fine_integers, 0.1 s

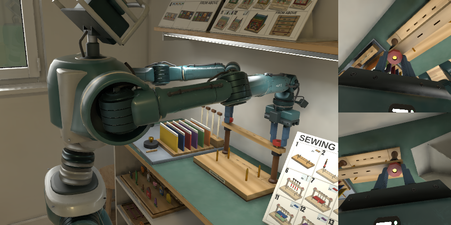R 639 -131 190, 1 0 -100, 16 -99 0, 36. L 610 147 189, 0 1 -100, -74 -67 -1, 36. Base. Camera -128 -950 615, 37 88 -30, 92 -38 2
63903,-13148,19018,31287,2563,93,3606,61032,14675,18865,-28653,12743,-4,3605,0,0,0

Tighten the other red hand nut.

63905,-13151,19036,30999,-5391,60,0,61109,14606,18864,-24580,19540,-60,43,2,4,1
